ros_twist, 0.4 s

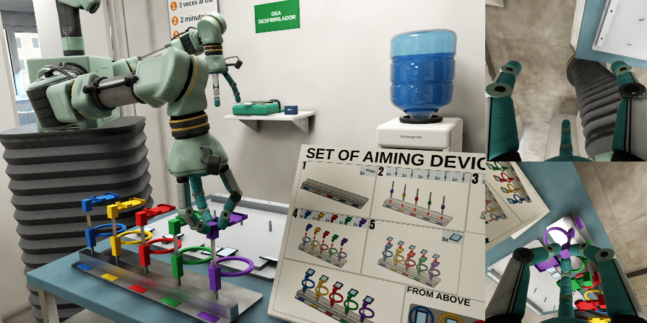R 427 -710 164, 12 2 -99, -97 20 -12, 15, tips 0 -17 146, 12 7 145, -13 7 145. L 449 64 307, 0 0 -100, 0 -100 0, 142, tips 0 82 147, 71 -41 147, -71 -41 147. Base. Camera 455 -1375 407, 4 98 -21, 100 -6 -6

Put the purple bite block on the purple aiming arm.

right_twist: {linear: {x: -0.002, y: 0.000, z: -0.020}, angular: {x: 0.00, y: 0.01, z: 0.01}}
right_gripper: {position: 0.000}
right_thumb: {thumb_x: 0.000, thumb_y: 0.000, thumb_z: 0.000}
right_index: {index_x: 0.000, index_y: 0.000, index_z: 0.000}
right_middle: {middle_x: 0.000, middle_y: 0.000, middle_z: 0.000}
left_twist: {linear: {x: 0.000, y: 0.000, z: 0.000}, angular: {x: 0.00, y: 0.00, z: 0.00}}
left_gripper: {position: 0.142}
left_thumb: {thumb_x: 0.000, thumb_y: 0.000, thumb_z: 0.000}
left_index: {index_x: 0.000, index_y: 0.000, index_z: 0.000}
left_middle: {middle_x: 0.000, middle_y: 0.000, middle_z: 0.000}
cmd_vel: {linear: {x: 0.000, y: 0.000}, angular: {z: 0.000}}
